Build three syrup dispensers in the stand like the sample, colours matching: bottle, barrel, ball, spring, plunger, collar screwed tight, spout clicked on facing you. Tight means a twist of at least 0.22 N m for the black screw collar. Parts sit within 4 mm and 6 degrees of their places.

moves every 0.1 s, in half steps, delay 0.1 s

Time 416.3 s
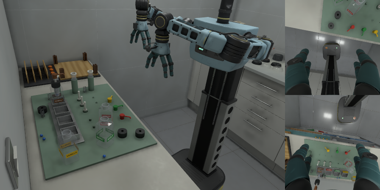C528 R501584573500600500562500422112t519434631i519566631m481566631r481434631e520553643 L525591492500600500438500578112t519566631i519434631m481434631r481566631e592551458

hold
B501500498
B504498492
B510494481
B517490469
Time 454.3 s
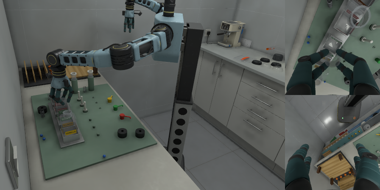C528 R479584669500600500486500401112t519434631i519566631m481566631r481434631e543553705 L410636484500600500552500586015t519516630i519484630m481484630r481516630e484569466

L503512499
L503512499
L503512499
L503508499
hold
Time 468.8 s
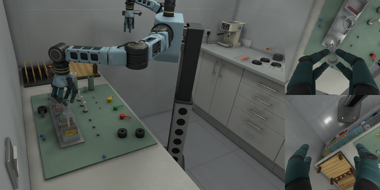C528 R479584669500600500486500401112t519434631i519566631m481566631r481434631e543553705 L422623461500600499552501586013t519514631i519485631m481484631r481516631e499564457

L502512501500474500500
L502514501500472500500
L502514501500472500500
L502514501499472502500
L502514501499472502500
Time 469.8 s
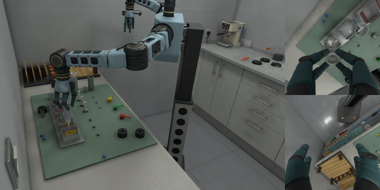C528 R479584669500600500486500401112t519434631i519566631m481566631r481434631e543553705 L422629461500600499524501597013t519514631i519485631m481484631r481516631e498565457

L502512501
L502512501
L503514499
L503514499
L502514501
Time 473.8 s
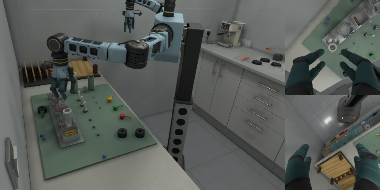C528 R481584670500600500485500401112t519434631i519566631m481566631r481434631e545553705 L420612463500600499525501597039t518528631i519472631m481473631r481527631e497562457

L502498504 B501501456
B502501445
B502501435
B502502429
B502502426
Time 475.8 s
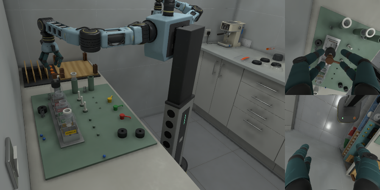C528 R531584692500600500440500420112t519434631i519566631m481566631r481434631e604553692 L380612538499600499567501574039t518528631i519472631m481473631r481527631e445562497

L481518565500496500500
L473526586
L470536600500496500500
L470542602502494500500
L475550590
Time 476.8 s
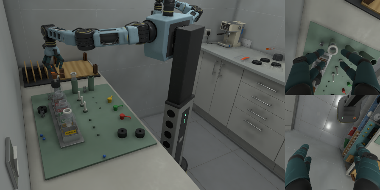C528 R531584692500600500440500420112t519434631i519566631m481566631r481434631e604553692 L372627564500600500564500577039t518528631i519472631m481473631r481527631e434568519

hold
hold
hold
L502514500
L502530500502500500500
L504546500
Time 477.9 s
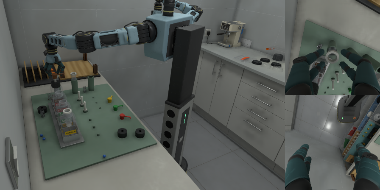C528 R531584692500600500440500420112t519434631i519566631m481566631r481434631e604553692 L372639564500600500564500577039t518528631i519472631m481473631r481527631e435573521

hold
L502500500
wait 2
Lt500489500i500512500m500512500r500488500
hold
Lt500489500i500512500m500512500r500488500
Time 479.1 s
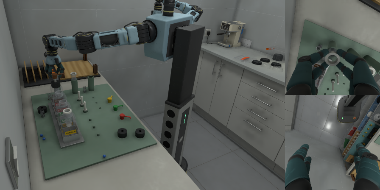C528 R531584692500600500440500420112t519434631i519566631m481566631r481434631e604553692 L372640564500600500564500577017t518517631i519484630m481484631r481516630e435573521

L502486498i500509496m500510496
L502462498i500509497
L502430498
L502396498
L502374498
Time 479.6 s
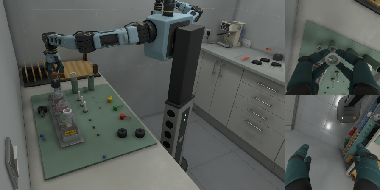C528 R531584692500600500440500420112t519434631i519566631m481566631r481434631e604553692 L372633564500600501564500577015t519516630i519485630m481485630r481516630e435570519

L502362496
L494370475
L483390440
L471416405
L467440381
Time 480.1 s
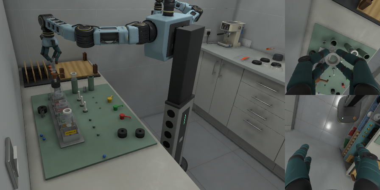C528 R531584692500600500440500420112t519434631i519566631m481566631r481434631e604553692 L370608559499600501564500577015t519516630i519485630m481485630r481516630e435562517

L474454368
L487460363
L509460364
L534458368
L560458380
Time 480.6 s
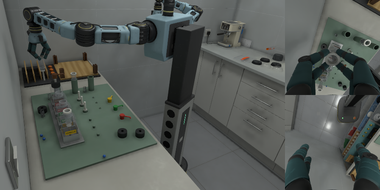C528 R531584692500600500440500420112t519434631i519566631m481566631r481434631e604553692 L367599533500600501564499577015t519516630i519485630m481485630r481516630e439559506

L585458392
L604462408
L618464423
L619478437498500498500
L610500450e590504425
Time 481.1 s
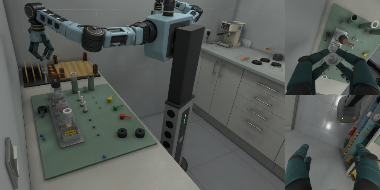C528 R531584692500600500440500420112t519434631i519566631m481566631r481434631e604553692 L384591513499600501564500577015t519516630i519485630m481485630r481516630e456559486

L585522467e572508445
L554538482e549510468
L525536494
L510524499
L504510500
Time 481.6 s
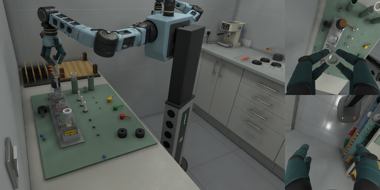C528 R531584692500600500440500420112t519434631i519566631m481566631r481434631e604553692 L397596507499600500564501577015t519516630i519485630m481485630r481516630e466560478

hold
L504500500
hold
hold
hold
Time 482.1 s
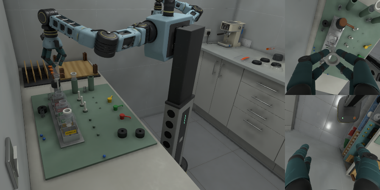C528 R531584692500600500440500420112t519434631i519566631m481566631r481434631e604553692 L397597507500600500564500577015t519516630i519485630m481485630r481516630e466560478

L502516498
L504536498502500500500
L504556496
L504568498504500502500
L504576498
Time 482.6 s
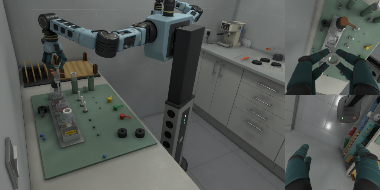C528 R531584692500600500440500420112t519434631i519566631m481566631r481434631e604553692 L397604507500600501564499577015t519516630i519485630m481485630r481516630e467560478

L504576498
L504564498
L502548498
L502528500
hold
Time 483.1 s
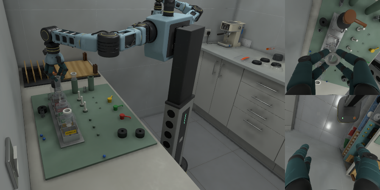C528 R531584692500600500440500420112t519434631i519566631m481566631r481434631e604553692 L397617507499600502564499577015t519516630i519485630m481485630r481516630e469560477

L504504500
hold
hold
Li501509497m501509497r501490497
hold
hold
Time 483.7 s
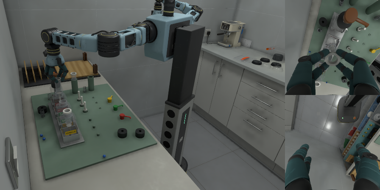C528 R531584692500600500440500420112t519434631i519566631m481566631r481434631e604553692 L397618507499600502564499577015t519516630i519485630m481485630r481516630e469560477

hold
L500502498
L500506498
L500510500
L502512500i501509497m501510497r501490496
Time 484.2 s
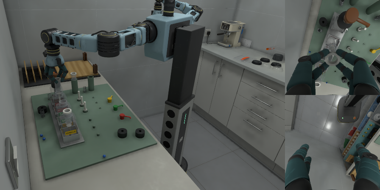C528 R531584692500600500440500420112t519434631i519566631m481566631r481434631e604553692 L397619507499600502564499577015t519516630i519485630m481484630r481516630e468560477

L502514500i501509497m501510497r501490496
L502514500i501509497m501510497r501490497
L502514500i501509497m501510497r501491497
L502512500500494500500i501509497m501510496r501491496
L502512500500486500500i501509497m501510496r501490496
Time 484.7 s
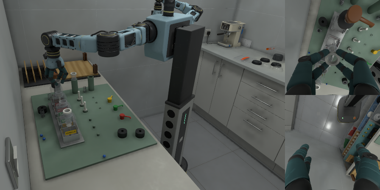C528 R531584692500600500440500420112t519434631i519566631m481566631r481434631e604553692 L397622507499600502563499577015t519516630i519484630m481484631r481516630e468560477

L502512500500478500500i501509497m501510496r501490496
L504514500500474500500i501509497m501510497r501491497
L504514500500472500500i501509497m501510497r501491497
L504514498500472500500i501509497m501510497r501491497
L502514498500472500500i501509497m501510496r501491497
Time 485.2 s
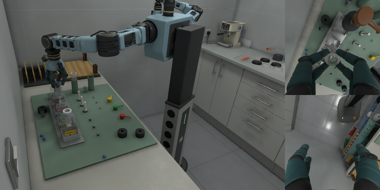C528 R531584692500600500440500420112t519434631i519566631m481566631r481434631e604553692 L397625507499600502549499587015t519516630i519484630m481484631r481516630e468560477

L502514500500472502500i501509497m501510496r501491497e498506498
L502514500500472502500i501509497m501510496r501491497e500506498
L502512500500472502500i502509497m502510496r501490496e500506500
L502512498500476500500i502509497m502510496r502490496
L502514500i502509497m502510496r502490496
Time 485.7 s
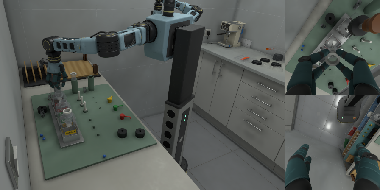C528 R531584692500600500440500420112t519434631i519566631m481566631r481434631e604553692 L397628507499600501531499595015t519516630i519484630m481485631r481516630e468561477

L502514500i502509497m502510496r502491497
L502514500i502509497m502510496r502491497
L504512500i502509497m502510496r502491497
L504512500i502509497m502510496r502491496
L504514500i502509497m502510496r502491496
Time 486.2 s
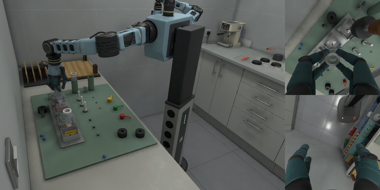C528 R531584692500600500440500420112t519434631i519566631m481566631r481434631e604553692 L397631507499600501528499596015t519516630i519484630m481485630r481516630e467561477

L502514500i502509497m502510496r502491496
L502514498i502509497m502510496r502491497
L502514498i502509497m502510496r502491497
L502514498i502509497m502510496r502491497
L502512500i502509497m502510496r502490497
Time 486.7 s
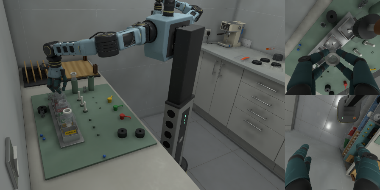C528 R531584692500600500440500420112t519434631i519566631m481566631r481434631e604553692 L397634507499600501529499596015t519516630i519484630m481485630r481516630e467561478

L502510500i502509497m502510496r502490497
Li502509497m502510496r502490497
Li502509497m502510497r502491497
Li502509497m502509497r502491497
Li502509497m502509497r502491497
Li502509497m502510496r502491497
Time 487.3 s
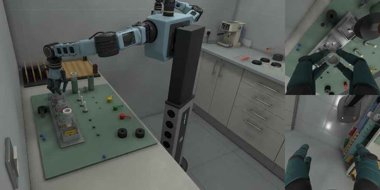C528 R531584692500600500440500420112t519434631i519566631m481566631r481434631e604553692 L397635507499600501528499596015t519516630i519485630m481485630r481515630e466561478

Lt499496498i501507497m501507497r501493497
Lt500498499i501502499m501502499r500498499
Lt500501500i500499500m500499500r500501500
Lt500503500i500497500m500497500r500503500
Lt500505500i500495500m500495500r500505500
Lt500510500i500490500m500490500r500510500
Lt500508501i500489501m500490501r500511501
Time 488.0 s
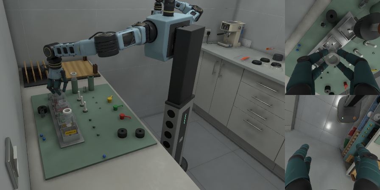C528 R531584692500600500440500420112t519434631i519566631m481566631r481434631e604553692 L397635507499600501529499596024t519520630i519480630m481480630r481519630e466561478

Lt500505501i500493501m500494501r500507501
L504496498i500498501r500503501
L504480498
L502460500
L502432500r500499500
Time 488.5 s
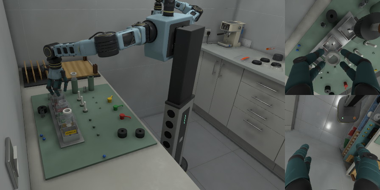C528 R531584692500600500440500420112t519434631i519566631m481566631r481434631e604553692 L397634507499600501529499596038t519527631i519473631m481473631r481528631e467561478

L502412500
L502404500
L502410500
L502428498
L502448498e498504500
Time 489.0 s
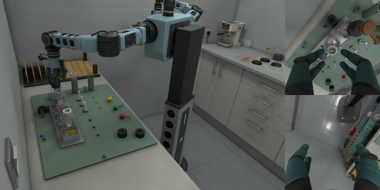C528 R531584692500600500440500420112t519434631i519566631m481566631r481434631e604553692 L397617507498600501529499596038t519527631i519473632m481473631r481527631e469560477

L504468498e498506500
hold
hold
hold
L502498500
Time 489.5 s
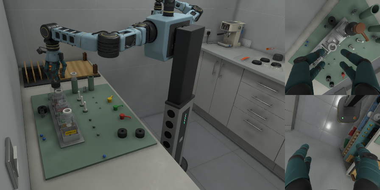C528 R531584692500600500440500420112t519434631i519566631m481566631r481434631e604553692 L397612507499600501529499596038t519527631i519473632m481473631r481527631e469561477

hold
B496502500
B487505500
B479509500
B479509500
B488505500
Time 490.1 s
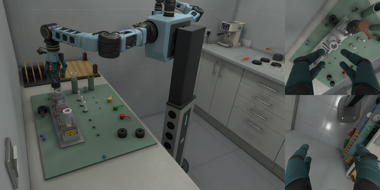C528 R534584687500600500440500420112t519434631i519566631m481566631r481434631e608553685 L400612502499600501529500596038t519527631i519473632m481473631r481527631e473561470

hold
hold
hold
hold
hold
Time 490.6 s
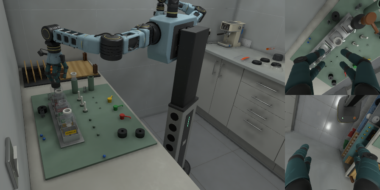C528 R535584686500600499440500420112t519434631i519566631m481566631r481434631e608553685 L401612501499600501529500596038t519527631i519473632m481473631r481527631e473561470

hold
hold
hold
hold
hold
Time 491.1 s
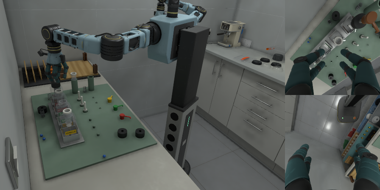C528 R536584684500600500440500420112t519434631i519566631m481566631r481434631e608553685 L401612499499600501529499596038t519527631i519473632m481473631r481527631e473561470

hold
hold
L503500518
L499500544
L496502582
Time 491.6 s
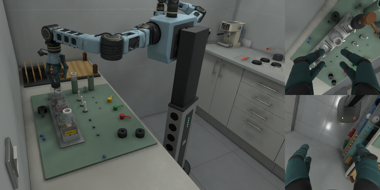C528 R536584684500600500440500420112t519434631i519566631m481566631r481434631e608553685 L401612501499600501529499596038t519527631i519473632m481473631r481527631e472561470

L494502608
L494504626
L496504632500500500500
L496504634
L496504634
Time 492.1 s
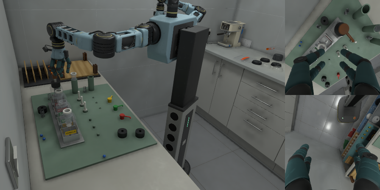C528 R535584685500600500440500420112t519434631i519566631m481566631r481434631e608553685 L400613521499600501528500596038t519527631i519473632m481473631r481527631e463561476

L496508634
L496512634
L494518632500500500500
L494524632e437504589
L494528630
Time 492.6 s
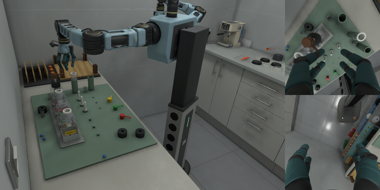C528 R535584685500600500440500420112t519434631i519566631m481566631r481434631e608553685 L398616550499600500528500596038t519527631i519473632m481473631r481527631e446563494

L494530628
L495538614502500500500
L498546596
L499546564
L499542534
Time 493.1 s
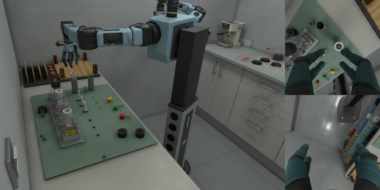C528 R536584685500600500440500420112t519434631i519566631m481566631r481434631e608553685 L397622572500600500528500596038t519527631i519473632m481473631r481527631e439564509

L501528512
hold
hold
L502502498
hold
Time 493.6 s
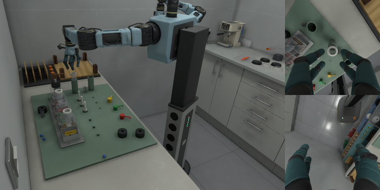C528 R536584685500600500440500420112t519434631i519566631m481566631r481434631e608553685 L396628577500600500528500596038t519527631i519473632m481473631r481527631e438566513

hold
hold
hold
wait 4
L500512498
L500528498498502500500
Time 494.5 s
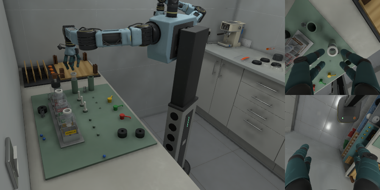C528 R536584685500600500440500420112t519434631i519566631m481566631r481434631e608553685 L396628577500600501528499596038t519527631i519473632m481473631r481527631e438566513

L502544498
L502552498
L502548498
L502538498
L502522498
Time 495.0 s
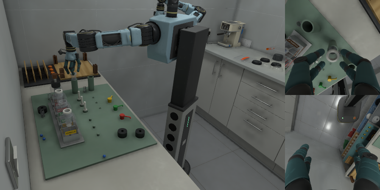C528 R535584685500600500440500420112t519434631i519566631m481566631r481434631e608553685 L396638577500600500529500596038t519527631i519473632m481473631r481527631e438569514

hold
hold
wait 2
Lt500489501i500513500m500513500r500488500
Lt500489501
Lt500488500i500513500m500513500r500487500
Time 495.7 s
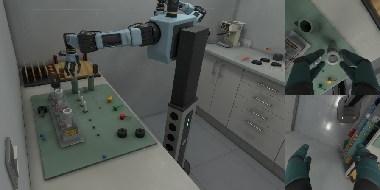C528 R536584685500600500440500420112t519434631i519566631m481566631r481434631e608553685 L396639577500600500529500596028t519522632i519478632m481478632r481522631e438570514

Lt500496499i500505499m500505499r500495499
Lt500495498i500508497m500508497r500492497
Lt500493496i500513494m500513494r500487494
L502488500i500514494m500513494
L502466500
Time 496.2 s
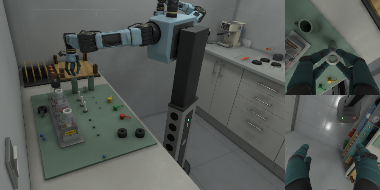C528 R536584685500600500440500420112t519434631i519566631m481566631r481434631e608553685 L396639577500600500529500596014t519516630i519485631m481485631r481516631e438570514

L502432500i500512495
L502400498i500511495m500510496
L502376496
L502364494
L512370477
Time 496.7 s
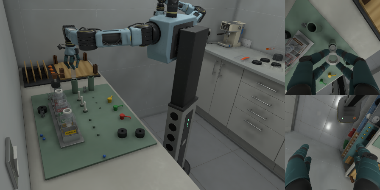C528 R536584685500600500440500420112t519434631i519566631m481566631r481434631e608553685 L396623577500600500529500596014t519516630i519485630m481485630r481516631e438564512

L526390446
L543418413
L553444388
L556460374
L554470368
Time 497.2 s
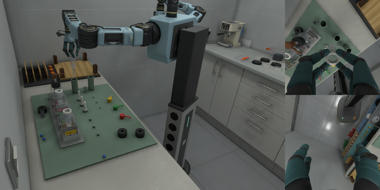C528 R536584685500600500440500420112t519434631i519566631m481566631r481434631e608553685 L401605566499600500529500596014t519516630i519485630m481485630r481516631e442560501

L549472365
L543474365
L537472362
L531472360
L523472359e581506434
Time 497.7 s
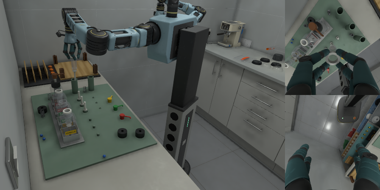C528 R536584685500600500440500420112t519434631i519566631m481566631r481434631e608553685 L411598537499600500529500596014t519516630i519485630m481485630r481516631e461560477

L515472359e576510446
L507474358e568512455
L501474358
L495476357
Re500500500 L489476359e546482480
